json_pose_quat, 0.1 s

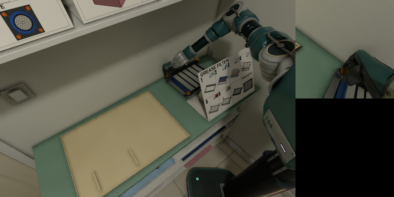R 366 -617 903, 0 1 -100, 63 -77 0, 7, tips 13 31 124, 16 61 124, 6 45 62, -10 42 56, -22 41 51. Base. Camera 416 225 1649, 8 -65 -76, -100 -4 -7
{"arm": {"position": [0.366, -0.617, 0.903], "rotation": [0.003, -0.941, -0.337, -0.002], "gripper": 0.007, "thumb": [0.013, 0.031, 0.124], "index": [0.016, 0.061, 0.124], "middle": [0.006, 0.045, 0.062], "ring": [-0.010, 0.042, 0.056], "little": [-0.022, 0.041, 0.051]}, "base": [0.000, 0.000, 0.000]}

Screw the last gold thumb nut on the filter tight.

{"arm": {"position": [0.363, -0.621, 0.903], "rotation": [-0.001, -0.953, -0.304, -0.001], "gripper": 0.000, "thumb": [0.019, 0.061, 0.111], "index": [0.020, 0.037, 0.113], "ring": [-0.010, 0.043, 0.055], "little": [-0.021, 0.040, 0.052]}}
